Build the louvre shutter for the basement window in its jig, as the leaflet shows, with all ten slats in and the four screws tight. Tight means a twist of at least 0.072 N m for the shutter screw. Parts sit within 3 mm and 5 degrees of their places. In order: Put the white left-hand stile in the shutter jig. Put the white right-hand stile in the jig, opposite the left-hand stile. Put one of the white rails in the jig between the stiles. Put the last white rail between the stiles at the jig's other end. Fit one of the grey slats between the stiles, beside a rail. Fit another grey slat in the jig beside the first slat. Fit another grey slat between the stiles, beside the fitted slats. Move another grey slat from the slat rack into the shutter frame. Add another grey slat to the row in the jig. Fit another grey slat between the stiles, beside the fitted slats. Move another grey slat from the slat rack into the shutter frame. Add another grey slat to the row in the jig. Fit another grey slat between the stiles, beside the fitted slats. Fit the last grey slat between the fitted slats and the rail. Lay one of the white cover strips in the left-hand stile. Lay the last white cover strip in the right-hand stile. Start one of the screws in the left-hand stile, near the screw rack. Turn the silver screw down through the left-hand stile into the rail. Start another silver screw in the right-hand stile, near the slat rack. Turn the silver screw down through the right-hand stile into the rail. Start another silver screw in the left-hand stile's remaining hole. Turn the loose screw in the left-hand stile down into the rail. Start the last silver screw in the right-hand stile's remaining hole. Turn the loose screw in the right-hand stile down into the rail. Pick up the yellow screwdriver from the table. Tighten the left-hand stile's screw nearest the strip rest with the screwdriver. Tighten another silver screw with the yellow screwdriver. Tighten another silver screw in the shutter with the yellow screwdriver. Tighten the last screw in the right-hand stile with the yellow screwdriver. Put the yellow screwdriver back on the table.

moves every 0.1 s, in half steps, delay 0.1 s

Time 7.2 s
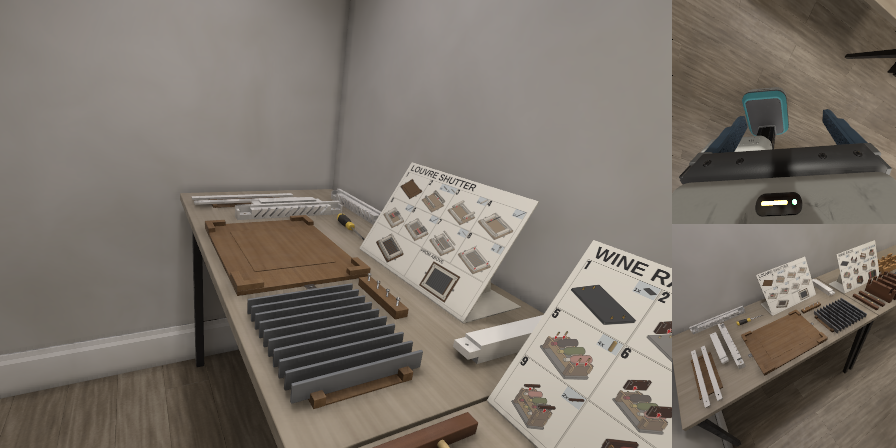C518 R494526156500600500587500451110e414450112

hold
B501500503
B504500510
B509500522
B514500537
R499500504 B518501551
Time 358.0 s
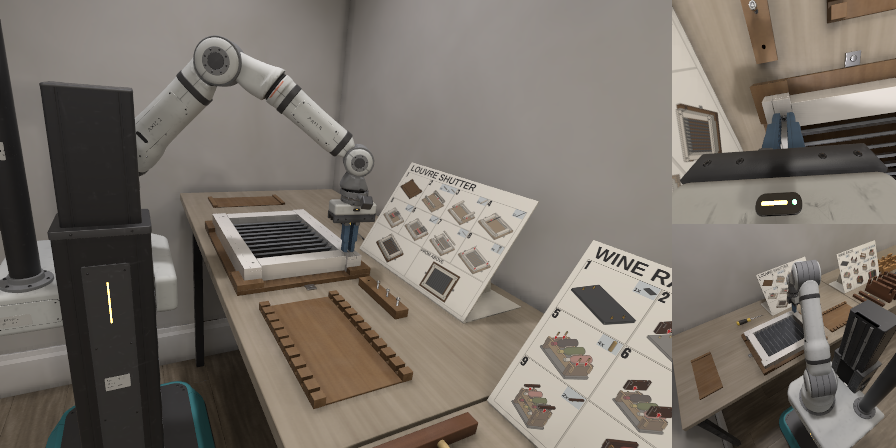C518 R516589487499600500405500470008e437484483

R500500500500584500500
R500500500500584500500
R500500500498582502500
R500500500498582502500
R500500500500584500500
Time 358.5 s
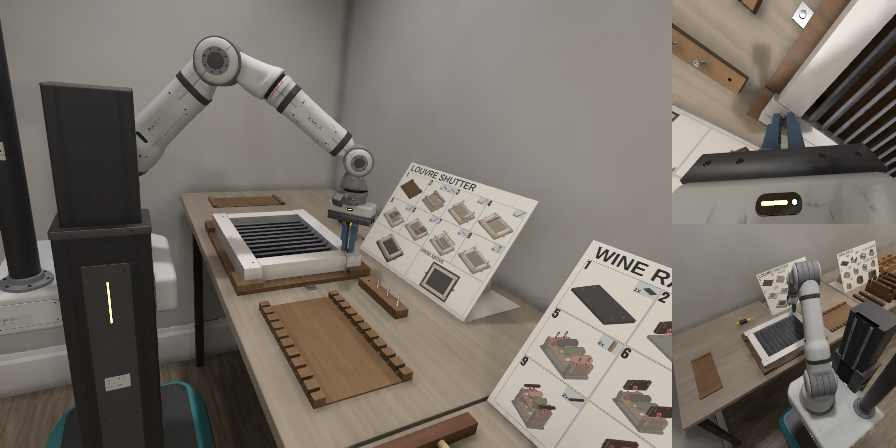C518 R517589487500600501407499537008e437484483

R500500500500574500500
R500500500500544500500
hold
hold
R500500500500500500507
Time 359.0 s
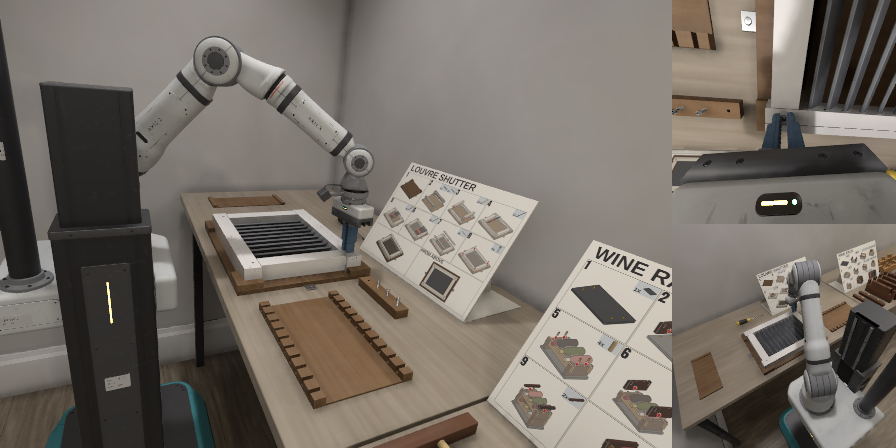C518 R517589488499600501441499581008e437484483

hold
hold
hold
hold
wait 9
R500500500500492500500
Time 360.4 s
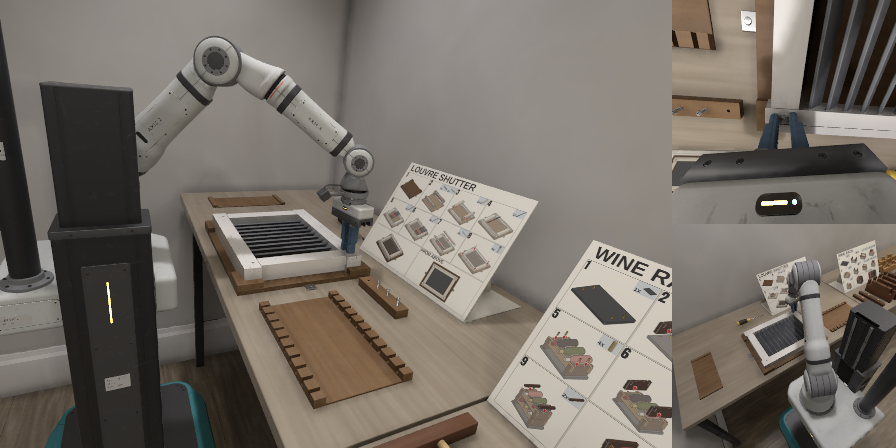C518 R517589488499600501441499581015e437484483

R500500500500470500500
R500500500500448500500
R500498500500436500500
R498498500500434500500
R498500500502436500500
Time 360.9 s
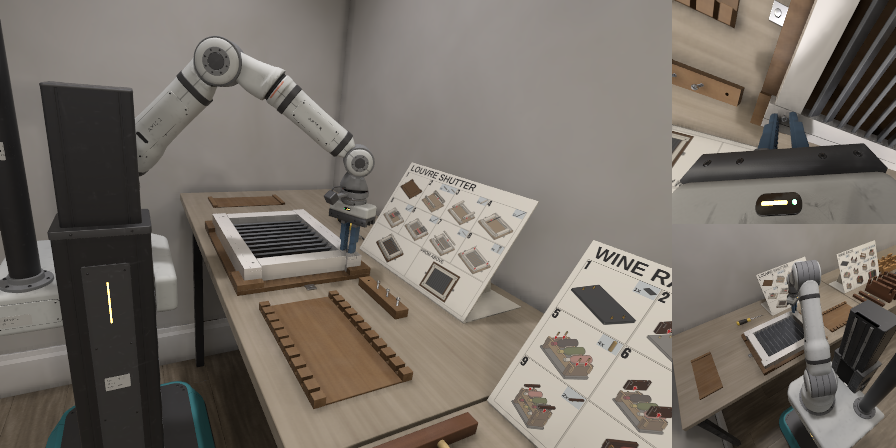C518 R517589487499600500416499554015e437484483

R500500500502436500500
R500500500500436500500
R500500500500436498500
R500500502500436498500
R500498500500436500500
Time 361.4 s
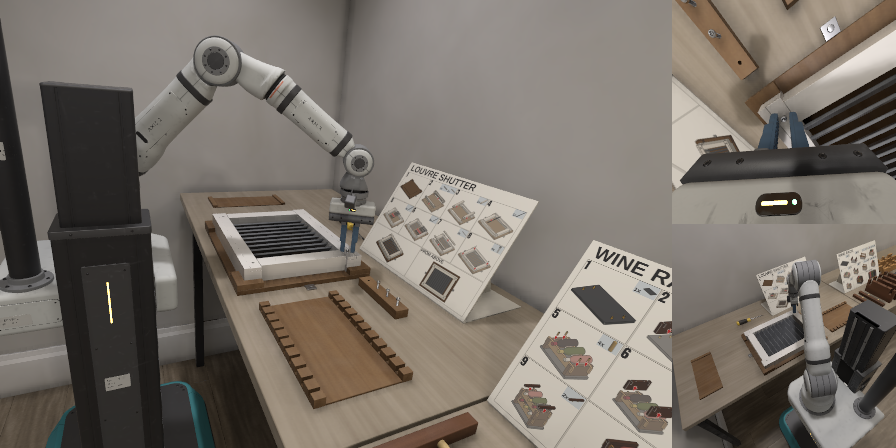C518 R516589487500600501400500499015e437484483

R500500500500434500500
R500500500500434500500
R500500500500436500500
R500500502500436500500
R500500502502436500500
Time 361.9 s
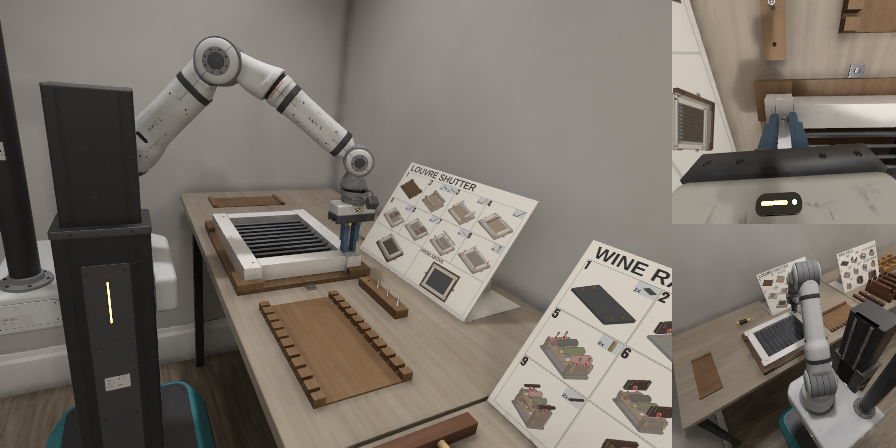C518 R516589487499600500417500444015e437484483

R500500500502436500500
R500500498500436500500
R500500498500436500500
R498498500500436500500
R500498500500436500500
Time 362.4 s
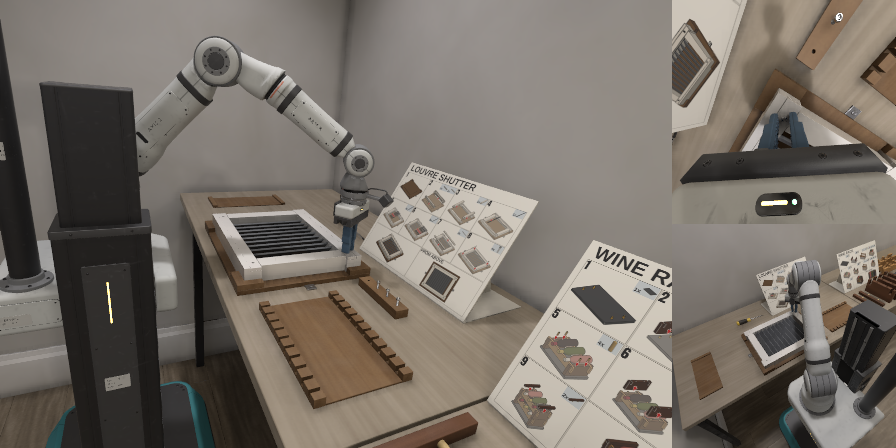C518 R517590486499600501461500408015e437484483

R500500500500434500500
R500500500500434500500
R500500500500436500500
R500498500500436498500
R500500500502436500500
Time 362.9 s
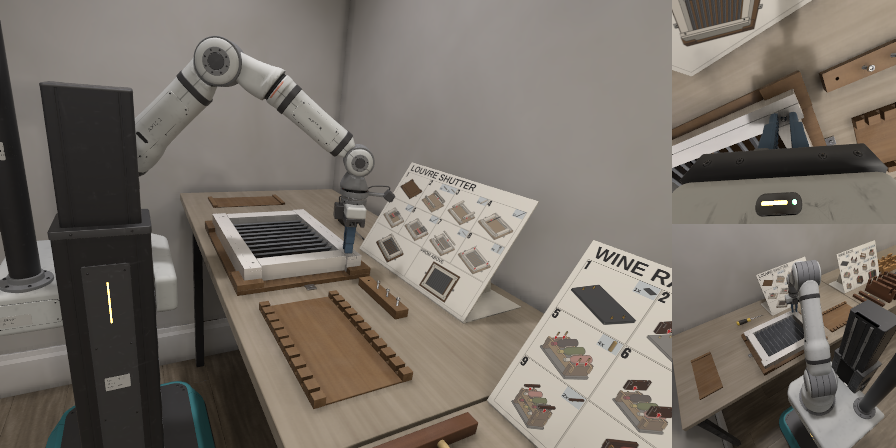C518 R517589486499600500513500401015e437484483

R498500500502436500500
R498500500500444500500
R500500500500466498500
R500500500500488500500
R500500500
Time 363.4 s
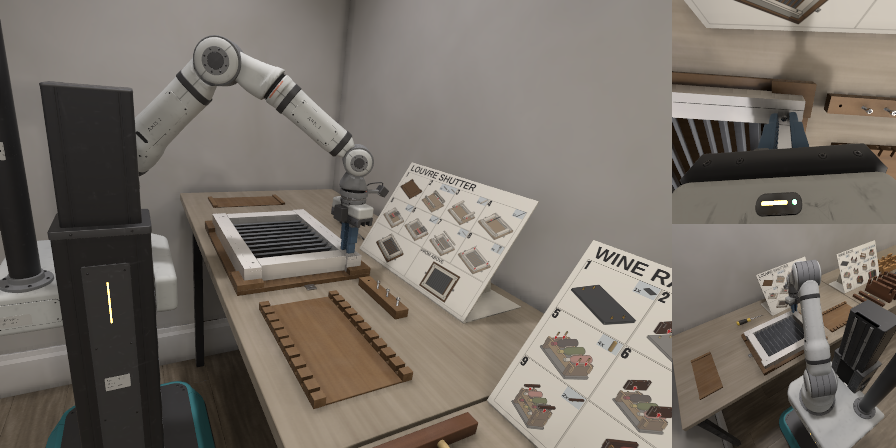C518 R517589486500600501559501419015e437484483

hold
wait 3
R500500502500500500495
hold
R500500500500500500495
R500498500500500500497
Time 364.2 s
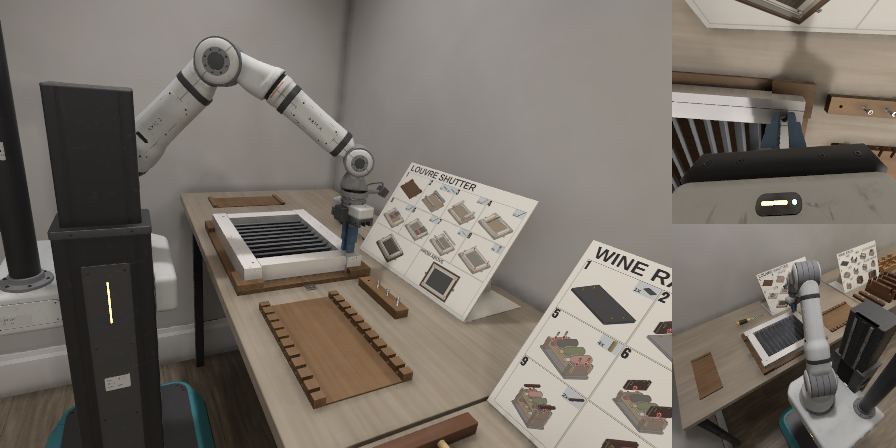C518 R517590486499600501559501419010e437484483

hold
R500498500500500500497
hold
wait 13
R500500500500510500500
R500500500500540500500
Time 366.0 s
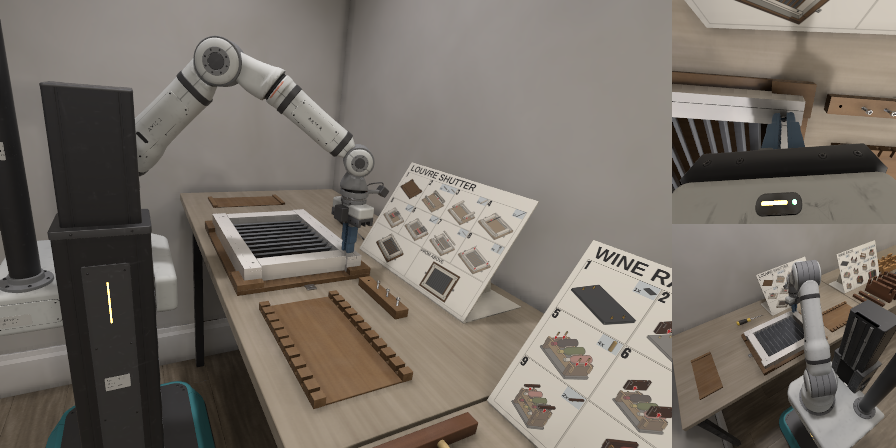C518 R517589486499600501558501419008e437484483

R500500500500568500500
R500500500498580500500
R500500500498582500500
R500500500500584500500
R500500500500584500500
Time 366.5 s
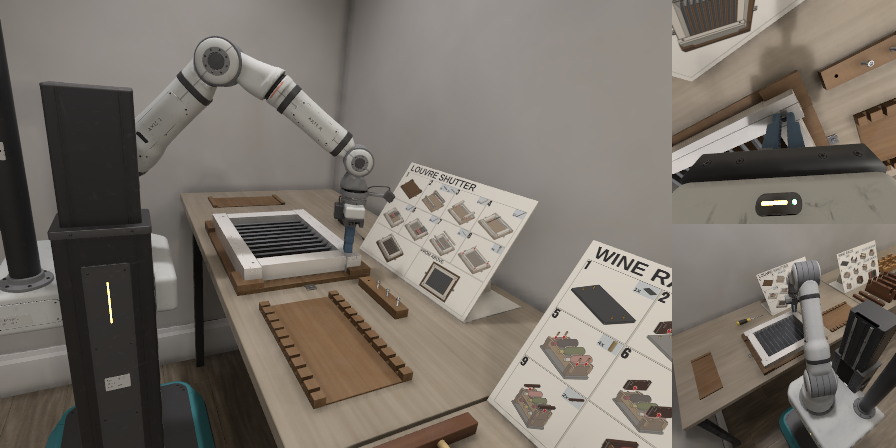C518 R517589486499600500500500400008e437484483

R500500500500584500500
R500500500500584500500
R500500500500584500500
R500500500500582502500
R500500500500582502500
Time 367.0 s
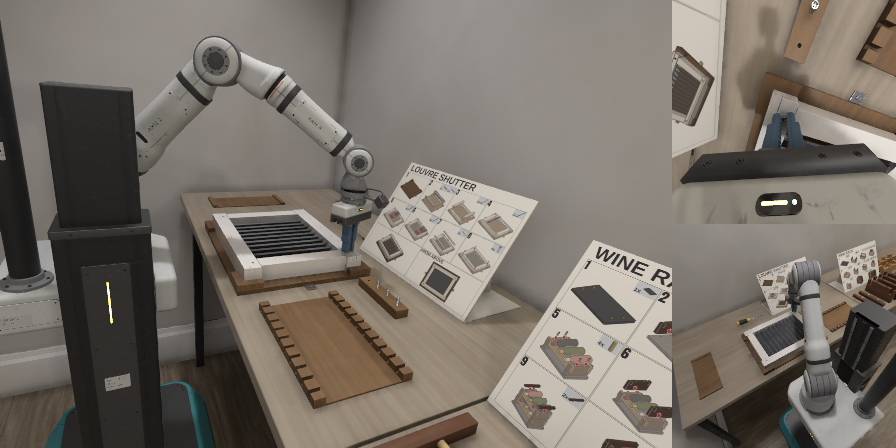C518 R516590487500600500432500427008e437484483

R500500500500584500500
R500500500498584500500
R500500500498584500500
R500500500500582500500
R500500500500582500500
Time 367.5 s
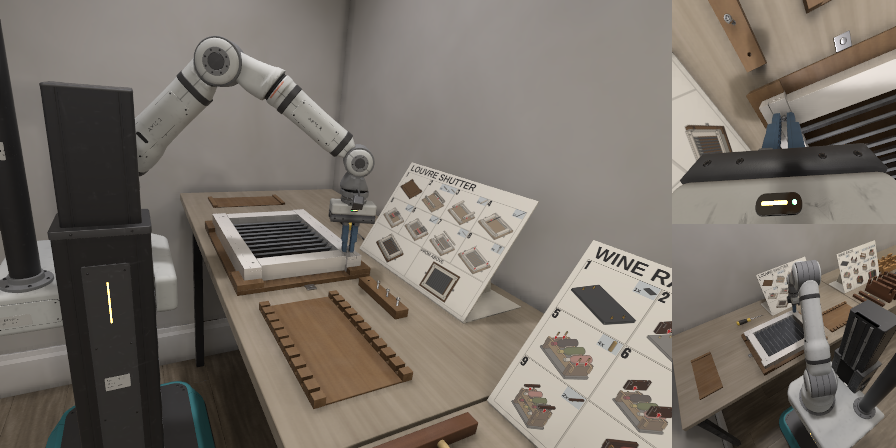C518 R516590487499600500400499493008e437484483

R500500500500584500500
R500500500498584500500
R500500500500584500500
R500500500500582502500
R500500500500572500500
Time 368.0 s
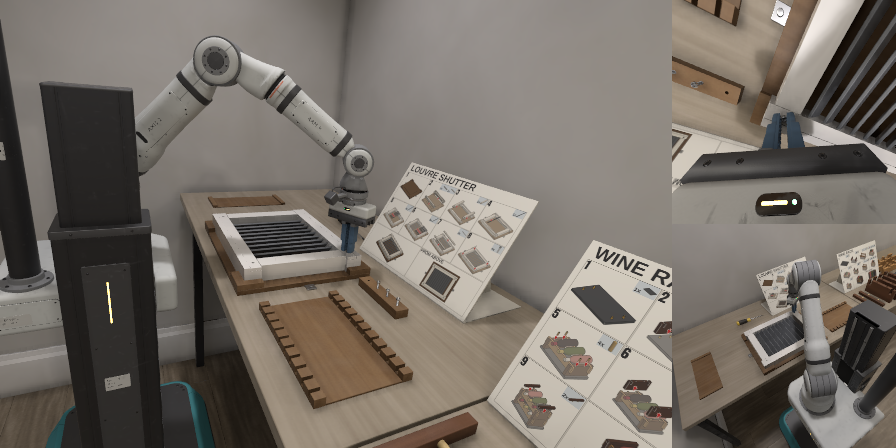C518 R517590488500600501422499563008e437484483

R500500500498544500500
R500500500500516500500
hold
hold
R500500500500500500507
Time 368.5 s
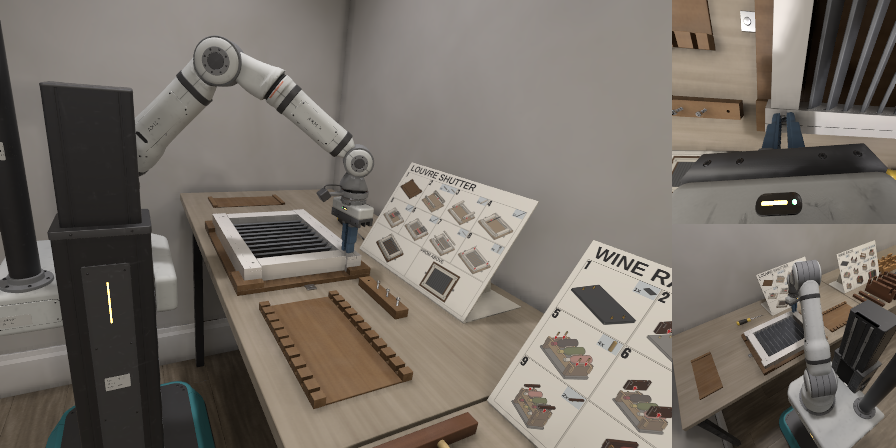C518 R517590488499600501442499581008e437484482

hold
hold
hold
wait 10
R500500500500492500500
R500500500500470500500
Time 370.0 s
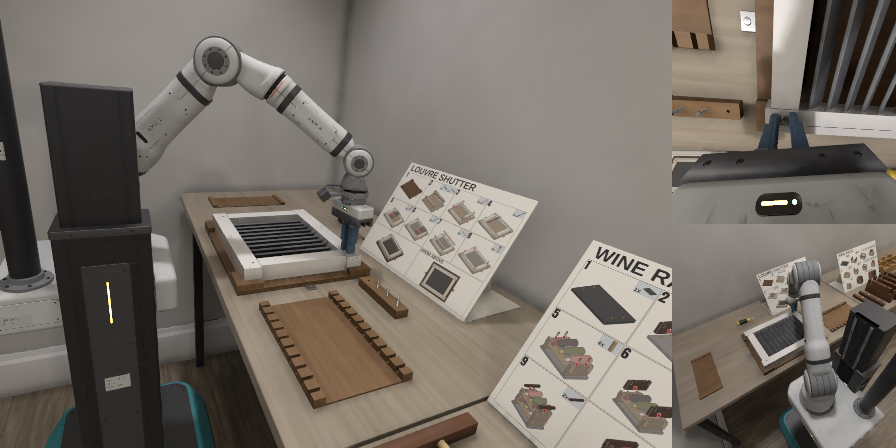C518 R517590488499600501442499581015e437484482

R500500500500448500500
R500498500500436500500
R500498500500434500500
R498500502500436500500
R498500502502436500500
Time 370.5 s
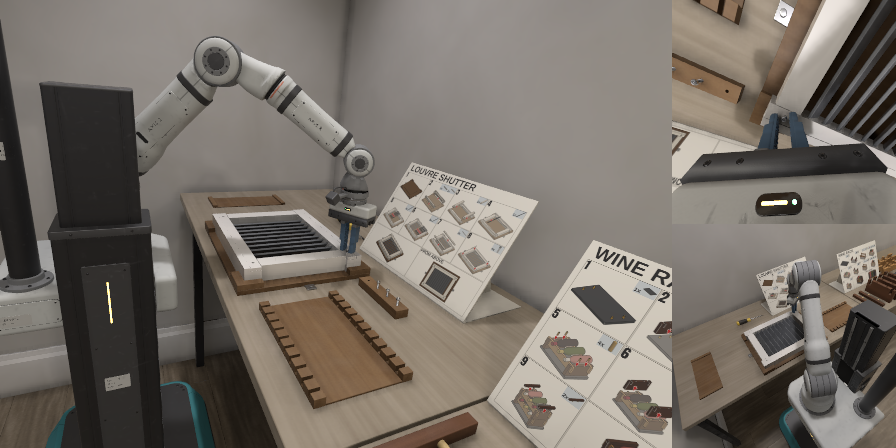C518 R517589487499600501416499554015e437484482

R500500500502436500500
R502500498500436498500
R500500500500436498500
R500498500500434500500
R500498500500436500500
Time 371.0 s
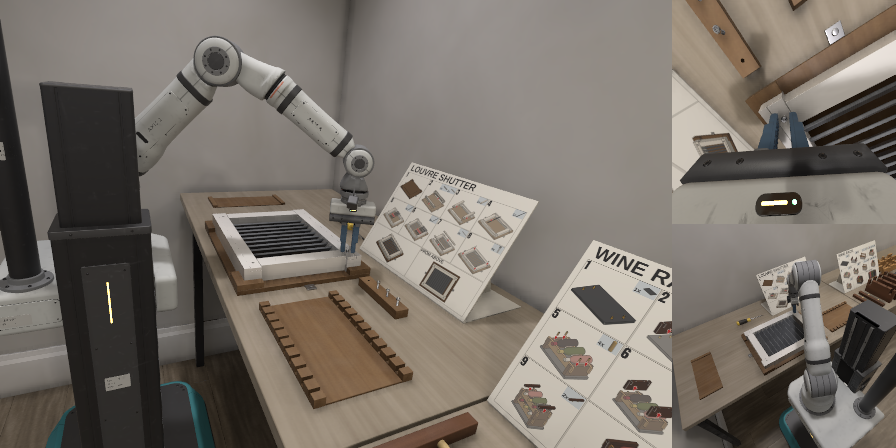C518 R516590487499600500400499493015e437484483

R500500500500436500500
R498500500500436500500
R500500500500436500500
R500500500502436500500
R500500500502434500500
